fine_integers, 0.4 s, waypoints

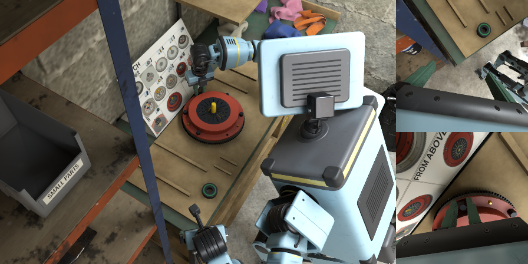R 642 -136 72, 0 0 -100, -58 -81 0, 21. L 289 398 154, 33 -35 -88, -72 -70 0, 110. Base. Camera 89 724 1237, 31 -48 -82, -84 -55 0
64240,-13610,7194,-29892,9611,-17,2062,28855,39825,15425,26412,-11188,6717,11000,0,0,0

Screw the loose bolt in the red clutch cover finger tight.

64275,-13352,7121,-31378,984,-16,2062,28853,39827,15422,26412,-11187,6717,11000,0,4,0
